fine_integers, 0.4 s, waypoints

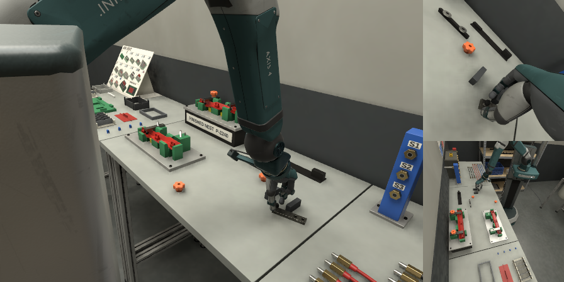R 247 -511 18, 0 0 -100, 32 -95 0, 12, tips 15 28 124, 15 66 126, 6 44 74. Base. Camera -200 -120 445, 83 -37 -42, -39 -92 3
24651,-51147,1794,-30971,-5080,41,1201,1481,2768,12412,1542,6556,12562,629,4381,7410,0,0,0

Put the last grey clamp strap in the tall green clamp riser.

24659,-51054,1417,-30975,-5087,29,717,1481,3268,12412,1542,5956,12562,625,4370,7407,-10,0,2
